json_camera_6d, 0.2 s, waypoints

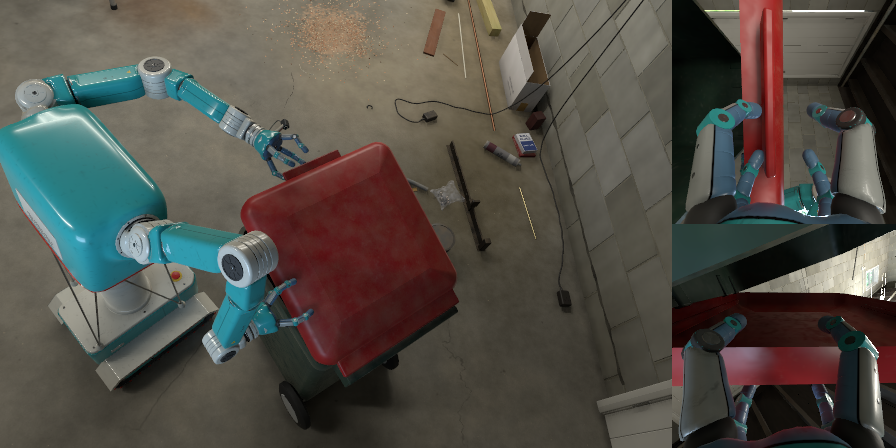R -100 191 1254, 81 -44 39, -12 -77 -62, 105, tips 0 -59 124, 55 0 125, 0 59 123, -59 0 123. L -105 -164 1328, 81 55 -17, 51 -82 -26, 70, tips 0 41 123, 40 0 123, 0 -42 123, -41 0 123. Camera 2111, 17 -49 -86
{"right": {"position": [-0.100, 0.191, 1.254], "rotation": [-0.580, -0.455, 0.676, -0.121, -0.773, -0.623], "gripper": 0.105, "thumb": [0.000, -0.059, 0.124], "index": [0.055, 0.000, 0.125], "middle": [0.000, 0.059, 0.123], "ring": [-0.059, 0.000, 0.123]}, "left": {"position": [-0.105, -0.164, 1.328], "rotation": [0.288, -0.124, 0.950, 0.505, -0.823, -0.260], "gripper": 0.070, "thumb": [0.000, 0.041, 0.123], "index": [0.040, 0.000, 0.123], "middle": [0.000, -0.042, 0.123], "ring": [-0.041, 0.000, 0.123]}}

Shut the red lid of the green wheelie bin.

{"right": {"position": [-0.123, 0.204, 1.243], "rotation": [-0.579, -0.455, 0.676, -0.118, -0.774, -0.622], "gripper": 0.104, "thumb": [0.000, -0.059, 0.123], "index": [0.059, 0.000, 0.123], "middle": [0.000, 0.059, 0.123], "ring": [-0.059, 0.000, 0.123]}, "left": {"position": [-0.105, -0.164, 1.326], "rotation": [0.290, -0.118, 0.950, 0.503, -0.825, -0.256], "gripper": 0.068, "thumb": [0.000, 0.041, 0.123], "index": [0.040, 0.000, 0.123], "middle": [0.000, -0.041, 0.123], "ring": [-0.041, 0.000, 0.123]}}
